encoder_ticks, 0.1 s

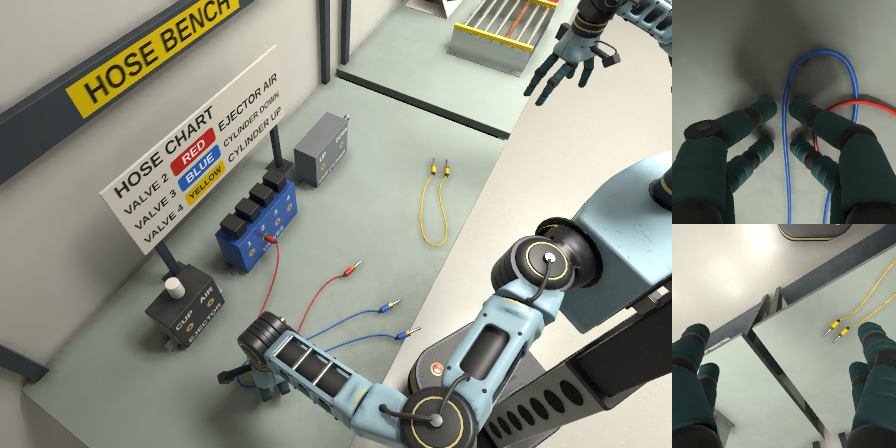R joints 102 46 -69 107 -71 115 157, 404 -177 315, 0 0 -100, 0 100 0, 112, tips 19 -66 131, 19 66 131, -19 66 131, -19 -66 131. L joints 96 119 -111 94 -99 72 -27, 217 654 17, 1 10 -100, 100 -8 0, 8, tips 19 11 132, 19 -13 131, -19 -16 131, -19 13 131. Torso joints 705. Base. Camera -44 647 913, 49 -28 -82, -48 -87 1
3214,2576,1259,3268,1235,3358,3830,112,19,-66,131,19,66,131,-19,66,131,-19,-66,131,3140,3407,781,3119,917,2862,1741,8,19,11,132,19,-13,131,-19,-16,131,-19,13,131,705,0,0,2048

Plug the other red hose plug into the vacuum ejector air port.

3214,2574,1259,3266,1235,3359,3831,112,19,-66,131,19,66,131,-19,66,131,-19,-66,131,3141,3406,776,3118,915,2855,1743,0,19,5,132,19,-8,131,-19,-11,131,-19,9,131,705,0,0,2048
